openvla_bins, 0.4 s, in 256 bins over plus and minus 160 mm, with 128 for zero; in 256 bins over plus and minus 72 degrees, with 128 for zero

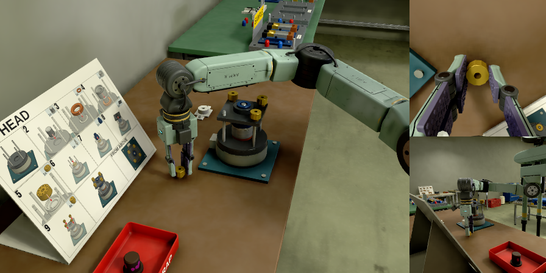R -65 78 990, 0 84 55, -89 26 -38, 26. Base. Camera 643, -1 -84 -55

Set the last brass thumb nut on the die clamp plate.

128 106 113 128 128 128 39 128 128 128
